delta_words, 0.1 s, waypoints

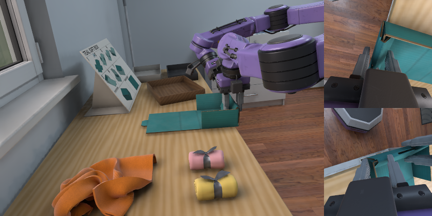R 201 325 961, 31 82 -49, -5 -50 -87, 39. L 203 345 852, 2 98 18, -100 3 -6, 34. Base. Camera 1172, -4 35 93, 99 11 0

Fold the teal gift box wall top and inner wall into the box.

R down 5 tipaway 1 close 1 L left 4 up 6 near 2 tipaway 1 cw 2 open 7 B501500500
